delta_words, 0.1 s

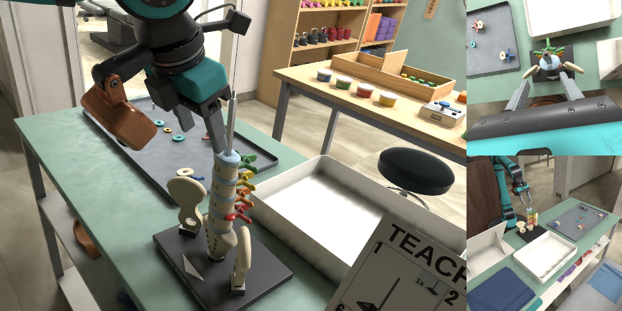R -21 228 433, 26 92 29, 70 3 -71, 61. Camera 1268, 5 52 85, 99 -10 0

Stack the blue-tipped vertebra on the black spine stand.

R left 46 down 1 away 18 tipnear 1 ccw 21 tipleft 1
